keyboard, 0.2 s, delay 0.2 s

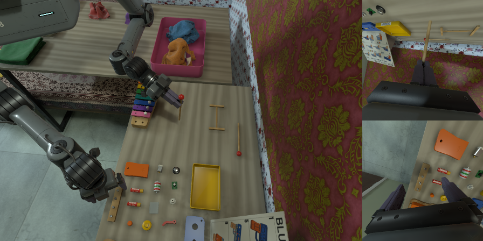R -247 712 181, 0 100 0, 91 0 41, 94. L -12 636 498, 77 44 -46, 51 1 86, 6. Base. Camera 1618, 0 84 55, 100 0 0

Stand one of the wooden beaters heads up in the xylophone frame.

L> a38 f2 w3 k1 e7 l1 x6
